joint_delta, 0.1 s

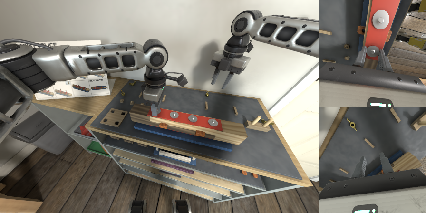R joints 103 43 -98 79 99 -94 -96, 521 -260 162, 0 0 -100, -74 -67 0, 38. L joints 93 17 -90 97 93 -91 -26, 414 13 110, 1 0 -100, -97 26 0, 33. Torso joints 405. Base. Head 0 45. Camera 121 0 421, 71 0 -71, 0 -100 0

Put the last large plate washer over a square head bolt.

L499500500500499501500514 B500500500
